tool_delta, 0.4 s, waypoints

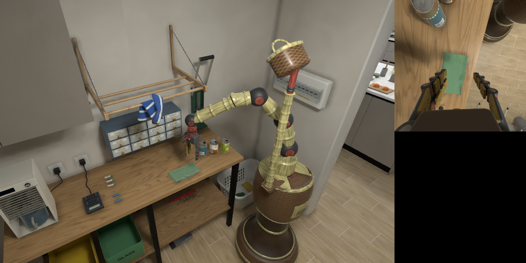R -37 1072 1255, 0 100 0, 72 0 -69, 70. Camera 2130, 0 57 82, 100 0 0

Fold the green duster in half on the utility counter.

done
